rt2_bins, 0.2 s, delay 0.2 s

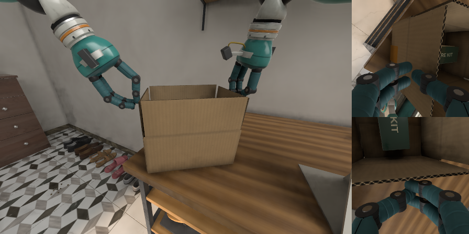R 584 -123 177, 23 7 -97, 93 26 24, 0, tips 0 -1 142, 12 0 145, -12 1 144. L 487 168 179, 27 -43 -86, 24 -84 49, 0, tips 0 10 145, 12 -6 147, -12 -7 147. Base. Head 8 24. Camera 200 13 268, 91 13 -41, 14 -99 0

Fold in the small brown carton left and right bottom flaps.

0 125 136 131 128 128 128 255 128 128 128 128 128 128 128 128 128 130 121 129 130 128 128 255 128 125 125 128 132 126 128 133 126 128 128 128 128 128
